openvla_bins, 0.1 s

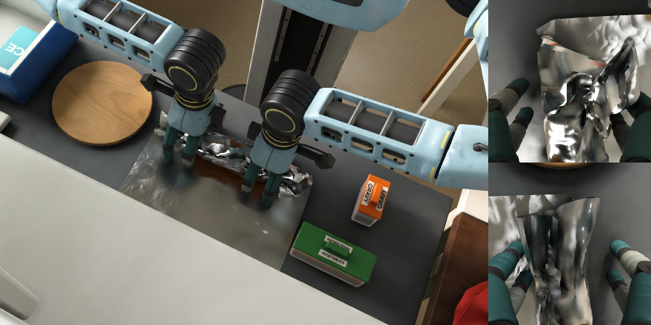R -90 -44 919, -10 43 90, 42 -80 43, 87, tips 19 -53 133, 19 50 134, -19 50 134, -19 -51 134. L 41 15 904, -10 43 90, -42 80 -43, 87, tips 19 52 133, 19 -51 133, -19 -50 134, -19 51 134. Base. Camera 834, 11 -43 -90

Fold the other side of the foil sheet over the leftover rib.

128 128 128 128 128 128 254 128 128 128 128 128 128 128 128 128 128 128 128 128 128 128 128 128 128 254 128 128 128 128 128 128 128 128 128 128 128 128 128 128 128
